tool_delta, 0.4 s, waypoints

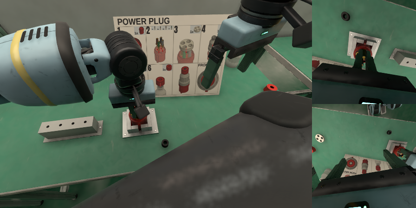R 168 213 244, 0 100 0, -88 0 -47, 110. L -60 359 223, 0 100 0, -99 0 -15, 10. Camera 453, 0 81 59, 100 0 0

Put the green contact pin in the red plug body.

L500500508500500500490
